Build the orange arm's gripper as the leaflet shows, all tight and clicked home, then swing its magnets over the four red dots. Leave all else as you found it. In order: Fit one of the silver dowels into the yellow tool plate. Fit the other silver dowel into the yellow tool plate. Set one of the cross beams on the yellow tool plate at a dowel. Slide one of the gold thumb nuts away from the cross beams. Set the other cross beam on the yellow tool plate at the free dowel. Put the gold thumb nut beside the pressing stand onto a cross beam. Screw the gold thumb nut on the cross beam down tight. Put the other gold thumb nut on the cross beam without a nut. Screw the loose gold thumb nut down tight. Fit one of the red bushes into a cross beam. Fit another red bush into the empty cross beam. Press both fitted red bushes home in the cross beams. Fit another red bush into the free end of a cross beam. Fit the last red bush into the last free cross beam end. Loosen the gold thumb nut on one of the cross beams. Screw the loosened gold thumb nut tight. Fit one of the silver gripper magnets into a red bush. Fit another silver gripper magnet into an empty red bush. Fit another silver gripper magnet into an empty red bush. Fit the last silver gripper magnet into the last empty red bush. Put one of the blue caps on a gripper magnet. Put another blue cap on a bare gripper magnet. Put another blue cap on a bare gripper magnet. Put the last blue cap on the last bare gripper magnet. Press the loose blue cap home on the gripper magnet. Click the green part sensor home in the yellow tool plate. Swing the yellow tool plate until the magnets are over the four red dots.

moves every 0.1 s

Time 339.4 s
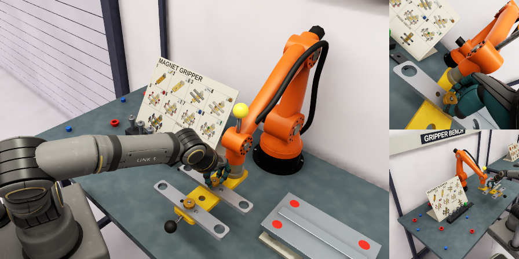C536 R518652401499600500576501565020t511522604i518556605m503555604e435584346

R500500500500541500500
R500500501499541500500
R500499501499542500500
R500499502499542500500
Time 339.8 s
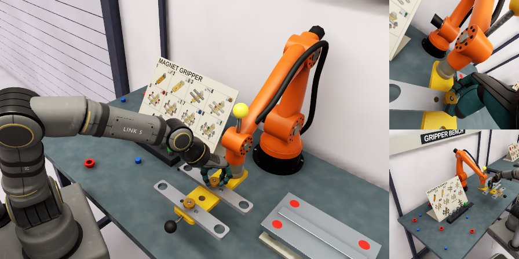C536 R519652402499600500598501517020t512523605i518557605m503555604e426576367

R501499501500542499500
R501498501500542499500
R501498501499542499500t506520494i499486496
R501499501499542500500
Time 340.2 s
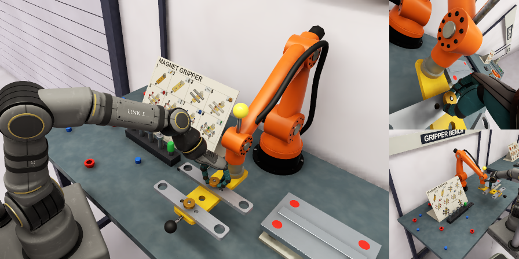C536 R519652402499600501597501476020t512523604i518557605m503555604e429577370

R501499501499540500500
R502499501499535500500
R502499501499527500500
R502499501499517500500
